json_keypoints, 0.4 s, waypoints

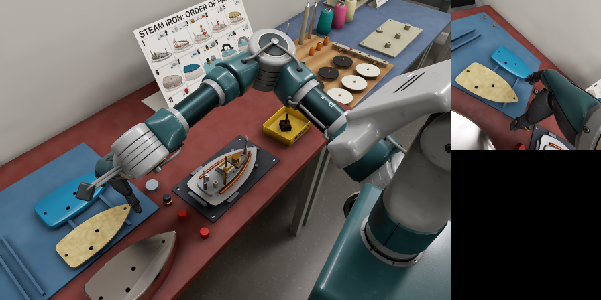R 544 72 109, 0 0 -100, 99 -12 0, 96, tips 15 -10 124, 23 103 125, 7 104 126, -10 40 66, -21 39 60. Base. Camera 113 308 707, 38 -57 -72, -83 -56 0
{"arm": {"points": [544.9, 71.7, 228.8, 486.7, 78.6, 109.1, 601.9, 64.7, 108.5], "thumb": [15.5, -9.7, 123.7], "index": [23.3, 103.2, 124.8], "middle": [6.5, 103.6, 125.6], "ring": [-10.1, 40.1, 66.0], "little": [-21.4, 38.8, 59.7]}, "base": [0.0, 0.0, 0.000]}

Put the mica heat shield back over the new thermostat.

{"arm": {"points": [574.3, 140.7, 175.2, 516.9, 147.8, 55.2, 632.1, 134.6, 55.3], "thumb": [15.5, -9.8, 123.7], "middle": [6.5, 103.8, 125.6], "ring": [-10.2, 40.8, 65.2], "little": [-21.4, 38.8, 59.5]}}
